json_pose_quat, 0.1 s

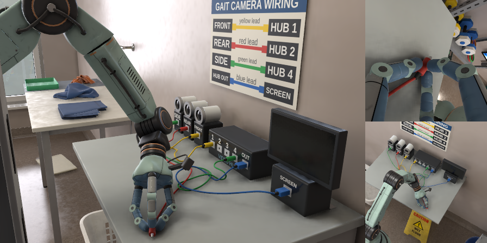R 403 -219 18, -34 -71 -61, -91 9 39, 10, tips 0 -15 146, 9 5 144, -12 8 146. Base. Camera 166 -791 427, 45 84 -29, 88 -47 0
{"arm": {"position": [0.403, -0.219, 0.018], "rotation": [0.420, 0.660, -0.609, 0.131], "gripper": 0.010, "thumb": [0.000, -0.015, 0.146], "index": [0.009, 0.005, 0.144], "middle": [-0.012, 0.008, 0.146]}, "base": [0.000, 0.000, 0.000]}

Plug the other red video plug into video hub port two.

{"arm": {"position": [0.402, -0.218, 0.020], "gripper": 0.000, "thumb": [0.000, -0.012, 0.145], "index": [0.008, 0.005, 0.144], "middle": [-0.009, 0.005, 0.144]}}
